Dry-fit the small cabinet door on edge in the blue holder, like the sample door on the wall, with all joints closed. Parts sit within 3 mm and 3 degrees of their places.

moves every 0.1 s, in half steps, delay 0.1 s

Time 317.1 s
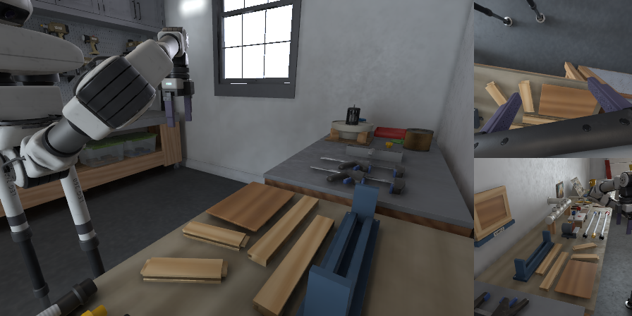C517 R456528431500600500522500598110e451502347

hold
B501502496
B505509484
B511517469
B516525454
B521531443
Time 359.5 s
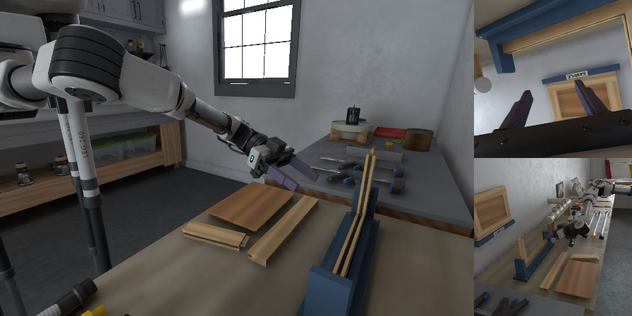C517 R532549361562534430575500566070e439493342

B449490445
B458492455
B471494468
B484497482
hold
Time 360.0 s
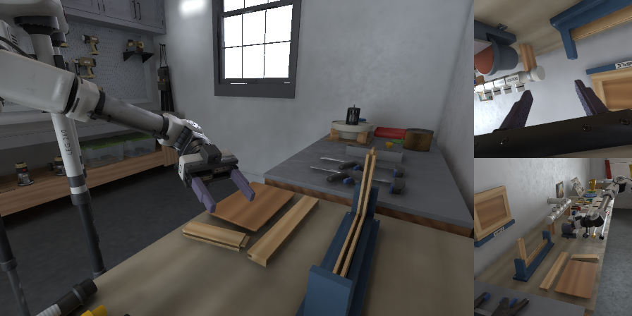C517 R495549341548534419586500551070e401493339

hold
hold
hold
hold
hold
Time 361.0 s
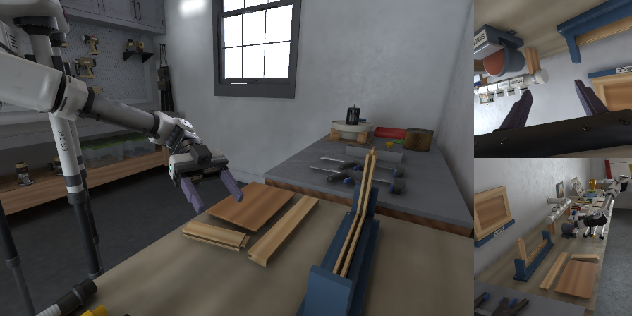C517 R491551345549540423584502555074e398492338

R443536603524466529500
R437540611526462531500
R437542616528458530500e477504479
R437544618528458528500e482514481
R442552607524460525500e488520485
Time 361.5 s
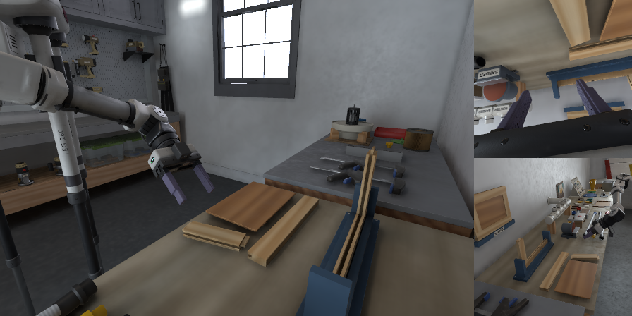C517 R476561373556568452560506580075e393489333

R448556594523464521500e491528486
R460548569516472515500
R474534544512482508500
R486518520506492504500
hold
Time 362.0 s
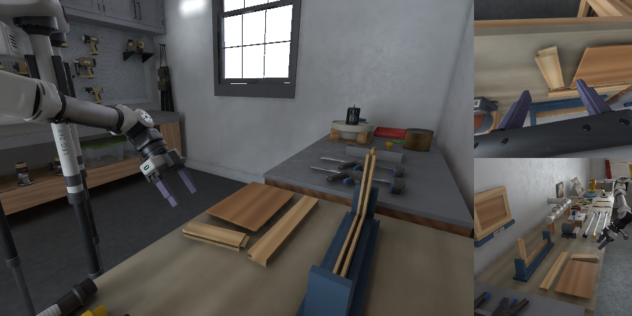C517 R465572391555580477538500592075e391495330

hold
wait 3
R502500499
hold
hold
hold
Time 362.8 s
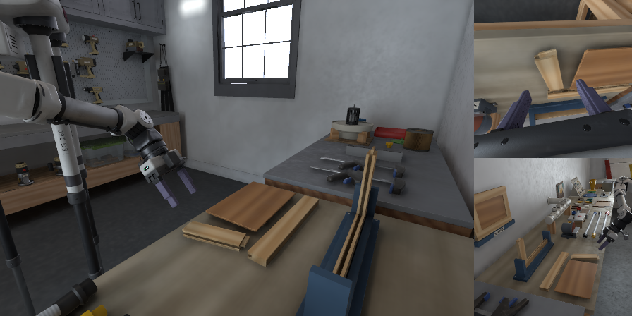C517 R465572391555581478538500592075e390495330

R514510491
R528522483
R545540477
R554552473
R551560472
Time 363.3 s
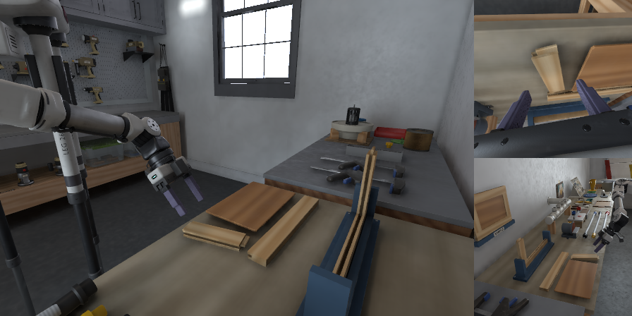C517 R472578388554581478538500592075e391498330

R540560474
R525554482500500500500
R514546491
R507532497
R506520498500500500460
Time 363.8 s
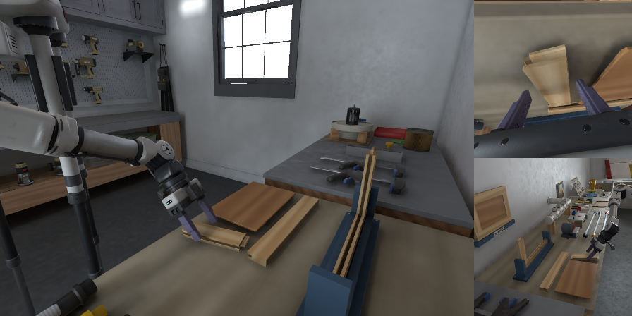C517 R480592383554581478538500592075e394507333

R504508499500500500460
R500502500500500500460
hold
R500500500
R500500500500500500460
